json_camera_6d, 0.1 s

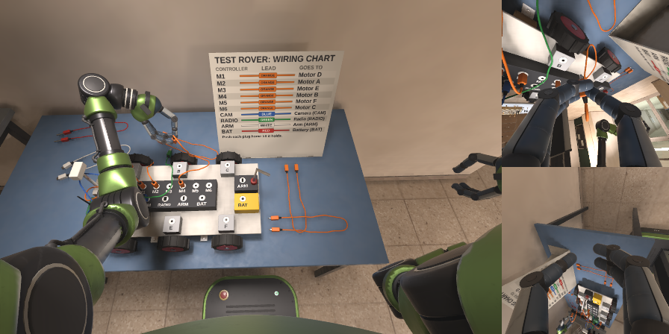R 548 29 630, -20 10 98, 7 99 -8, 24, tips 0 -22 145, 12 20 147, -12 20 146. L -256 -101 786, 50 66 56, 77 -64 6, 0, tips 0 8 144, 12 2 142, -12 -14 147. Base. Head -1 60. Camera 1647, 0 -50 -87
{"right": {"position": [0.548, 0.029, 0.630], "rotation": [0.978, -0.050, 0.203, 0.069, 0.994, -0.083], "gripper": 0.024, "thumb": [0.000, -0.022, 0.145], "index": [0.012, 0.020, 0.147], "middle": [-0.012, 0.020, 0.146]}, "left": {"position": [-0.256, -0.101, 0.786], "rotation": [-0.397, -0.398, 0.827, 0.768, -0.637, 0.063], "gripper": 0.000, "thumb": [0.000, 0.008, 0.144], "index": [0.012, 0.002, 0.142], "middle": [-0.012, -0.014, 0.147]}, "base": [0.000, 0.000, 0.000], "head": [-0.026, 1.047]}

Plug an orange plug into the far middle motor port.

{"right": {"position": [0.548, 0.029, 0.630], "rotation": [0.978, -0.051, 0.203, 0.069, 0.994, -0.083], "gripper": 0.024, "thumb": [0.000, -0.021, 0.145], "index": [0.012, 0.020, 0.147], "middle": [-0.012, 0.020, 0.146]}, "left": {"position": [-0.261, -0.052, 0.805], "rotation": [-0.395, -0.173, 0.902, 0.662, -0.735, 0.149], "gripper": 0.001, "thumb": [0.000, -0.011, 0.133], "index": [0.012, 0.011, 0.137], "middle": [-0.012, 0.015, 0.132]}, "base": [0.000, 0.000, 0.000], "head": [-0.026, 1.047]}
